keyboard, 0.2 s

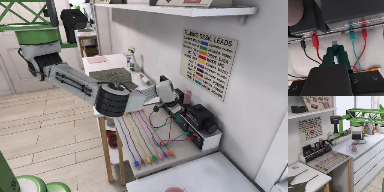R 188 576 786, 39 91 15, 35 1 -94, 15. Base. Camera 1492, 0 48 88, 100 1 0

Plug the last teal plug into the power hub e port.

> d9 f31 w2 x15
